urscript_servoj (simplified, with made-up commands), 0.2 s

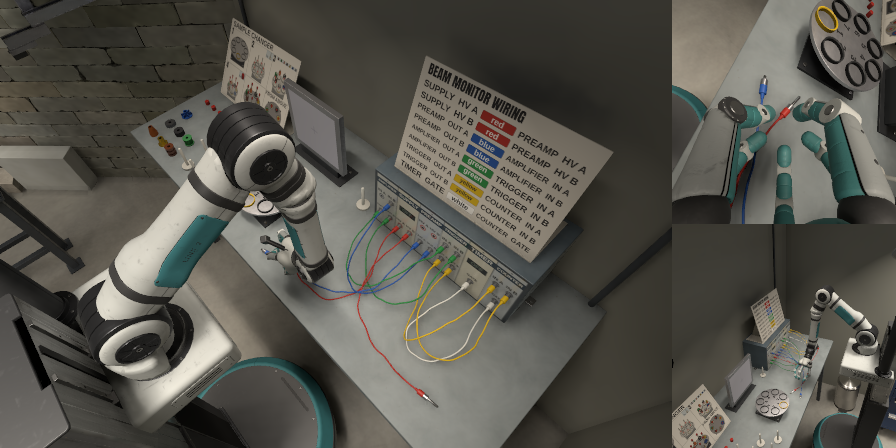R joints 6 49 129 -92 -46 113, 426 141 86, 8 71 -70, 91 -34 -24, 43, tips 0 -29 146, 28 -9 147, 17 24 146, -17 24 146, -28 -9 146. Torso joints 844. Base. Camera 186 -435 1064, 34 46 -82, 74 -67 -7
servoj([0.1106, 0.8488, 2.2533, -1.6009, -0.7984, 1.9673])
rq_move(186)
set_thumb([0.000, -0.029, 0.146])
set_index([0.028, -0.009, 0.147])
set_middle([0.017, 0.024, 0.146])
set_ring([-0.017, 0.024, 0.146])
set_little([-0.028, -0.009, 0.146])
set_torso([0.844])
set_base([0.000, 0.000, 0.0000])

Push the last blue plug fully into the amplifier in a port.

servoj([0.0897, 0.9080, 2.1802, -1.7471, -0.8173, 1.9828])
set_middle([0.018, 0.023, 0.146])
